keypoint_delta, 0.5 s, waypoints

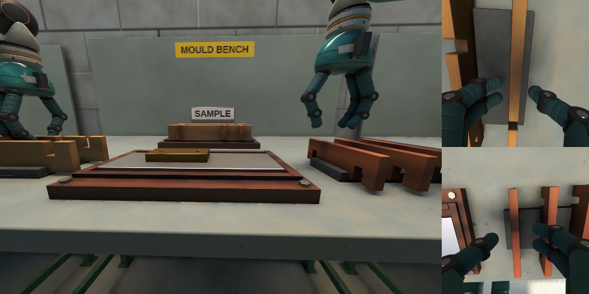R 223 6 299, 0 100 1, 100 0 -3, 42, tips 0 -30 146, 12 29 147, -12 29 147. L -418 42 338, 0 100 0, 3 0 100, 31, tips 0 25 146, 12 -24 146, -12 -24 146. Base. Camera 108, 0 20 98, 100 0 0

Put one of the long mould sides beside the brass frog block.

R500500500520500499480500500t500506499i500494499m500494499 L500515499500499505500500496t500500500i500500500m500500500 B500500500
